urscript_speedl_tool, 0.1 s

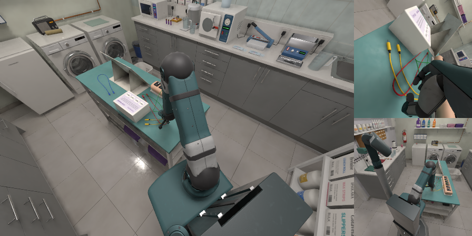R -85 760 554, 18 97 14, -61 0 79, 13, tips 17 27 107, 17 67 108, 6 44 74. Base. Head -31 53. Camera 812, 0 80 60, 100 0 0

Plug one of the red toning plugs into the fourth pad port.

speedl(in_tool([0.030, -0.014, 0.078, 0.04, 0.32, 0.38]), a=5)
rq_move(238)
set_thumb([0.000, 0.000, 0.000])
set_index([0.000, 0.000, 0.000])
set_middle([0.000, 0.000, 0.000])
set_base([0.000, 0.000, 0.00])
set_head([0.00, 0.00])
